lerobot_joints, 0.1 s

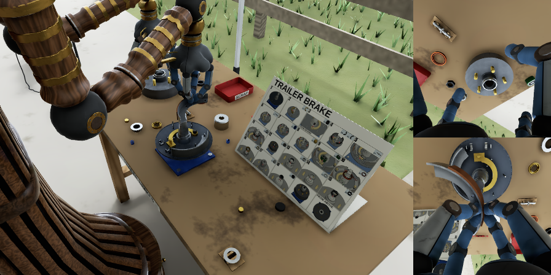R joints -8 -1 -12 111 0 -113 -21, 482 -92 232, -4 -1 -100, 75 66 -4, 6, tips 0 -12 178, 12 2 178, 1 13 177, -10 -1 177. L joints 2 -1 -2 107 0 -106 1, 526 233 197, 0 0 -100, -100 1 0, 113, tips 0 66 179, 146 0 158, 0 -66 179, -144 0 159. Torso joints 675. Base. Camera 22 -794 797, 45 60 -66, 81 -59 0
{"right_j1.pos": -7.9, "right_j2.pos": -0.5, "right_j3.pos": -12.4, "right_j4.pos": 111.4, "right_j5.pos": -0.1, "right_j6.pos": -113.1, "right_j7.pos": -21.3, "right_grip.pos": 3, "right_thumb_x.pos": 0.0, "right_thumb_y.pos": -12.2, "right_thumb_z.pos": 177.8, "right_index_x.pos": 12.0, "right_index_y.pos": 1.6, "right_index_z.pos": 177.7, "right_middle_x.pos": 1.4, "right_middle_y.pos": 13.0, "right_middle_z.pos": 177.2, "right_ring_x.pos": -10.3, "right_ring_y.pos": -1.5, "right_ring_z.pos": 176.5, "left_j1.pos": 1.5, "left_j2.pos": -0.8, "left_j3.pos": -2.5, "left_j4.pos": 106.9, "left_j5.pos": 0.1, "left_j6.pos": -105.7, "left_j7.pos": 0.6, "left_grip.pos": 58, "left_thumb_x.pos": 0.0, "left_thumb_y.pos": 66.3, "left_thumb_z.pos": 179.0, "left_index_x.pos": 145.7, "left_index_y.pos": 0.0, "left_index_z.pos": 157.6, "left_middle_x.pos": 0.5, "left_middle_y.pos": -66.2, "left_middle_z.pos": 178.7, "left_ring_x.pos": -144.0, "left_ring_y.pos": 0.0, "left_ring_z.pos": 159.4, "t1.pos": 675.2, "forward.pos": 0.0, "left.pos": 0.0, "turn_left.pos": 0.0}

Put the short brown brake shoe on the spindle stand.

{"right_j1.pos": -9.8, "right_j2.pos": 1.1, "right_j3.pos": -14.2, "right_j4.pos": 109.7, "right_j5.pos": 1.2, "right_j6.pos": -113.6, "right_j7.pos": -8.1, "right_grip.pos": 0, "right_thumb_x.pos": 2.0, "right_thumb_y.pos": 11.8, "right_thumb_z.pos": 161.8, "right_index_x.pos": -20.0, "right_index_y.pos": -13.4, "right_index_z.pos": 153.7, "right_middle_x.pos": -0.3, "right_middle_y.pos": -19.5, "right_middle_z.pos": 152.6, "right_ring_x.pos": 13.7, "right_ring_y.pos": 11.5, "right_ring_z.pos": 159.5, "left_j1.pos": 1.6, "left_j2.pos": -0.9, "left_j3.pos": -2.5, "left_j4.pos": 106.9, "left_j5.pos": 0.1, "left_j6.pos": -105.7, "left_j7.pos": 0.6, "left_grip.pos": 58, "left_thumb_x.pos": 0.0, "left_thumb_y.pos": 66.0, "left_thumb_z.pos": 179.0, "left_index_x.pos": 145.4, "left_index_y.pos": 0.0, "left_index_z.pos": 157.6, "left_middle_x.pos": 0.4, "left_middle_y.pos": -65.8, "left_middle_z.pos": 178.8, "left_ring_x.pos": -146.5, "left_ring_y.pos": 0.0, "left_ring_z.pos": 157.0, "t1.pos": 675.2, "forward.pos": 0.0, "left.pos": 0.0, "turn_left.pos": 0.0}
